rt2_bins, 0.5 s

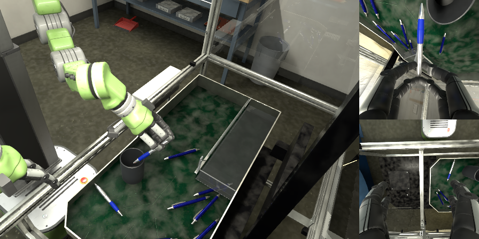R 573 -276 1108, 0 0 -100, 0 100 0, 126, tips 18 -74 147, 18 74 147, -18 74 147, -18 -74 147. L 664 84 1033, 54 39 -74, -72 66 -19, 7, tips 18 12 146, 18 -11 146, -18 -5 145, -18 5 145. Camera 906 -329 1593, -32 63 -71, 83 54 11

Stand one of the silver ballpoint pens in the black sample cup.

0 128 128 128 128 128 128 0 128 128 128 128 128 128 128 128 128 128 128 128 116 118 137 159 105 92 255 128 128 128 128 128 128 128 128 128 128 128 128
